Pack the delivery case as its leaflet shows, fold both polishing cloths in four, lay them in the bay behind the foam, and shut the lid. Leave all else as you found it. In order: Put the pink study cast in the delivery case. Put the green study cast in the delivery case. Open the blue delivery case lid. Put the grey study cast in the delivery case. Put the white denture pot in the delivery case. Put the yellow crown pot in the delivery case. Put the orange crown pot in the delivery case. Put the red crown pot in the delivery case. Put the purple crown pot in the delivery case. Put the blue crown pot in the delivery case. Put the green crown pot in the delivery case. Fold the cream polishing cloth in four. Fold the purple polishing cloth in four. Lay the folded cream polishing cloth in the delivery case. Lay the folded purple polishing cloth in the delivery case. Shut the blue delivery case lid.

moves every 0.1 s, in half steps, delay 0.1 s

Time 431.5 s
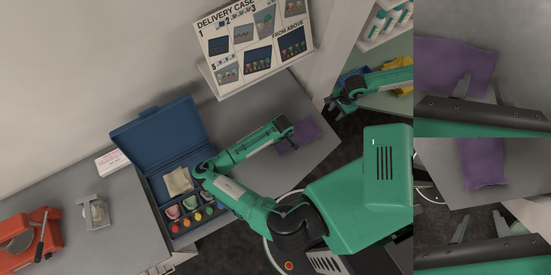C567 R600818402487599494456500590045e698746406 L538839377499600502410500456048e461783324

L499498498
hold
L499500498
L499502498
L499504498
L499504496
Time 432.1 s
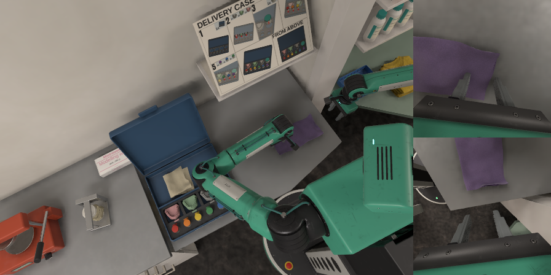C567 R600818402487599494456500590045e698746406 L538840377499600502410500456048e461784324

L501504496500500500495
L501506497
L502506499500500500495
L502506499
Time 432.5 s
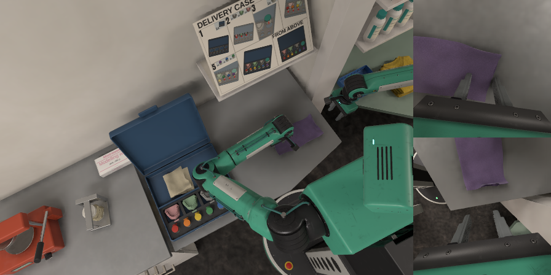C567 R600818402487599494456500590045e698746406 L538841377499600502410500456043e462784324

L502506499500500500494
L504506499
L502506499499500503496
L504504499
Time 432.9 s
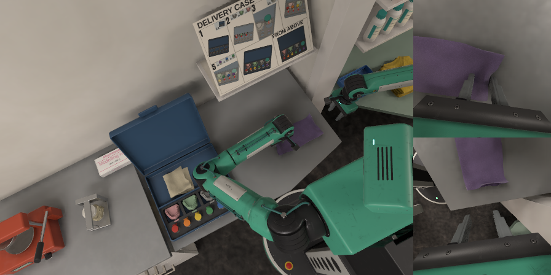C567 R600818402487599494456500590045e698746406 L539841378500600502410501456032e462784324

L502504499500500500495
L504506501
L502504499501498502496
L502504499
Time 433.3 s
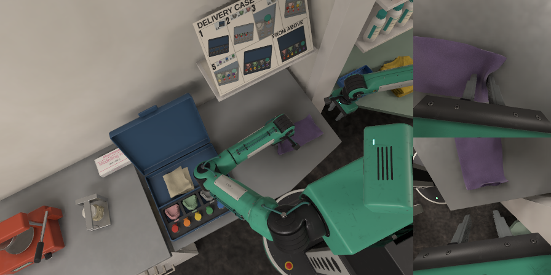C567 R600818402487599494456500590045e698746406 L540841378500600502410501456019e463784325

L502504499500500500494
L504506499
L502506499500500500496
L502504499
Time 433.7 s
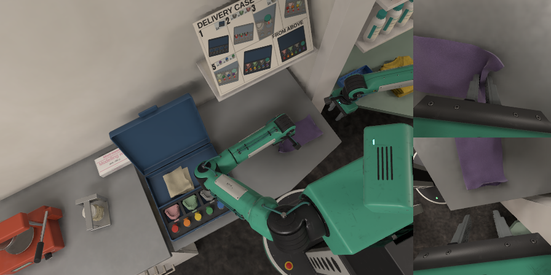C567 R600818402487599494456500590045e698746406 L540841378500600502410501456013e463785325

L504504499501500502496
L504506501
hold
L502504499
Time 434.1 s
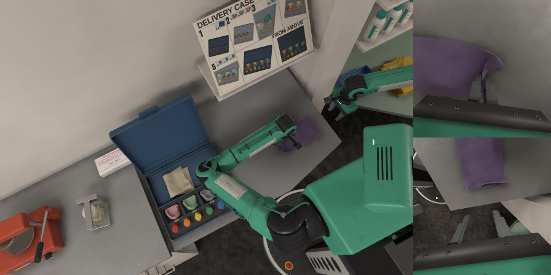C567 R600818402487599494456500590045e698746406 L541841379499600502410500456007e464785326

L504504501
hold
L501504497500500500500
hold
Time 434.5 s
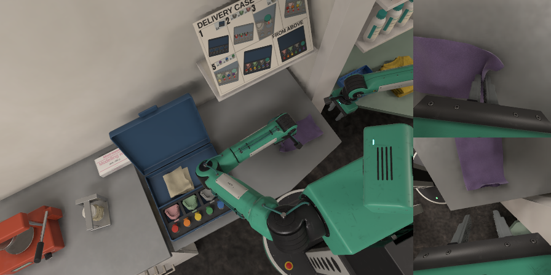C567 R600818402487599494456500590045e698746406 L542841379499600502410500456007e465785327

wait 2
L499496498501500497500
L499486496504500492500
L495474498505500490500
L493468498506500487500
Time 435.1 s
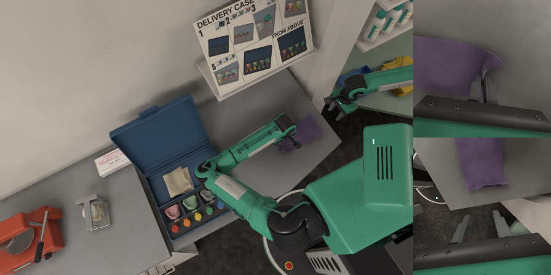C567 R600818402487599494456500590045e698746406 L541838379504600504411505456006e462784324

L492470496509500482500
L489472498511500482500
L484474497511500482500
L482474496510500480500
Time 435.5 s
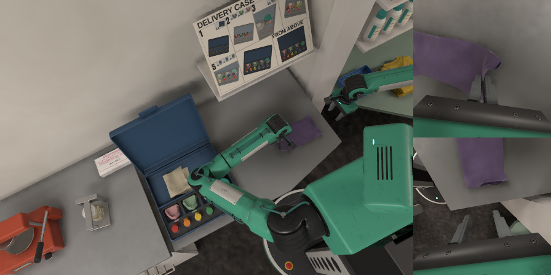C567 R600818402487599494456500590045e698746406 L539832379516598510412518457006e458784319

L478474497510500480500
L476476498510500480500
L473480497510500480500
L471482495509500482500
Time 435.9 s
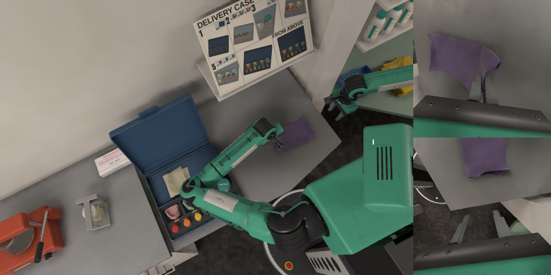C567 R600818402487599494456500590045e698746406 L533827379532593518417537459006e449782305

L475486496507500485500
L483490495505500490500
L490494497502500495500
L497498499
